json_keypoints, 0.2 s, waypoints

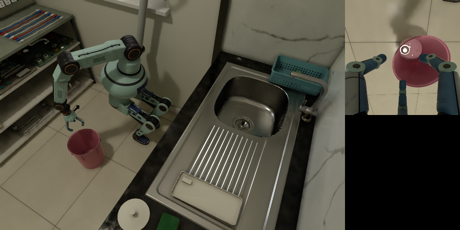R -348 -388 367, 3 7 -100, 85 -53 -1, 80, tips 0 -48 146, 42 24 146, -41 24 146. Base. Camera 768 -987 1714, -29 57 -77, 90 44 -1
{"arm": {"points": [-352.2, -395.7, 487.1, -390.4, -361.1, 367.8, -306.0, -414.0, 367.0], "thumb": [0.0, -47.7, 146.5], "index": [41.7, 24.1, 146.4], "middle": [-40.9, 24.2, 146.2]}, "base": [0.0, 0.0, 0.000]}

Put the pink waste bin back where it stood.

{"arm": {"points": [-364.7, -399.2, 452.8, -401.4, -361.1, 334.0, -317.0, -415.0, 332.9], "thumb": [0.0, -48.0, 146.5], "index": [42.0, 24.3, 146.4], "middle": [-41.1, 24.5, 146.3]}}
